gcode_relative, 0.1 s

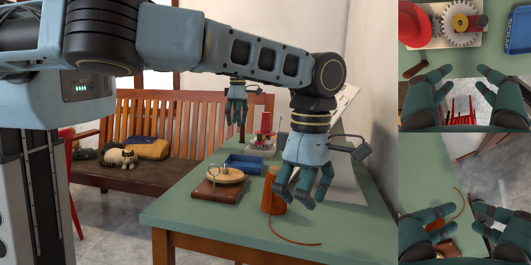R 596 -124 76, 0 0 -100, -46 -89 0, 23, tips 19 -20 109, 19 20 109, -19 19 109, -19 -20 109. L 415 458 117, 0 -1 -100, -19 -98 1, 42, tips 19 29 131, 19 -29 131, -19 -29 131, -19 29 131. Base. Camera 533 -606 304, -23 95 -21, 97 24 0

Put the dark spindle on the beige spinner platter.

T1 G91 G1 X0.0 Y0.0 Z0.0 A0.0 B0.0 C0.0 S23.5
T2 G91 G1 X-0.1 Y23.2 Z1.3 A0.0 B0.1 C3.0 S42.4
